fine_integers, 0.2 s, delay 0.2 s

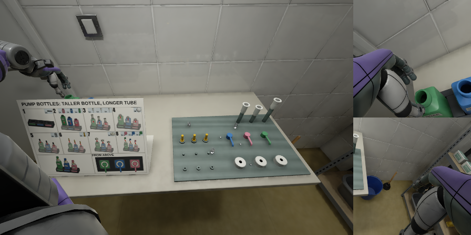R 439 -400 408, 0 0 -100, 100 0 0, 96, tips 15 -12 123, 21 106 124, 4 106 125, -13 107 122. L 246 755 202, 0 1 -100, -62 -79 -1, 49, tips 15 -15 125, 24 -78 125, 6 -79 126, -10 -40 66. Base. Head 37 46. Camera 135 49 555, 56 42 -72, 60 -80 0
43851,-39969,40827,22218,22208,7,9600,1498,-1196,12309,2110,10565,12424,396,10618,12530,-1253,10668,12163,24600,75540,20170,-29609,10243,27,4889,1521,-1478,12457,2381,-7843,12547,592,-7891,12560,-991,-4023,6583,0,0,0,6479,7967

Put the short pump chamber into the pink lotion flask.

43858,-39960,40830,22218,22209,9,9600,1493,-1193,12310,2113,10562,12425,394,10616,12531,-1256,10666,12164,24603,75525,20384,-29617,10255,29,4892,1537,-1486,12459,2378,-7849,12544,588,-7897,12556,-991,-4035,6569,163,-265,0,6473,7965
